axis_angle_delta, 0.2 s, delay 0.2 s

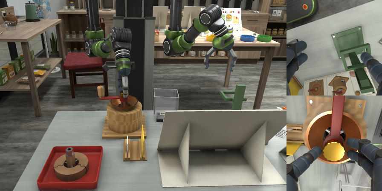R 458 -57 918, 0 0 -100, -99 -15 0, 42, tips 0 -30 146, 12 29 147, -12 29 147. L 364 381 999, 0 -1 -100, 40 92 -1, 92, tips 0 55 146, 12 -54 147, -12 -54 147. Base. Camera 1419 -37 1356, -90 6 -43, 6 100 1

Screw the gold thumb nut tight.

right position: 0.0 0.0 0.0; rotation: 0.71 -0.39 -0.59 0.1; gripper: 3.2; thumb: 0.0 0.5 0.0; index: 0.0 -0.5 0.0; middle: 0.0 -0.5 0.0
left position: 0.0 0.0 0.0; gripper: 9.2; thumb: 0.0 0.0 0.0; index: 0.0 0.0 0.0; middle: 0.0 0.0 0.0
base: 0.0 0.0 0.0
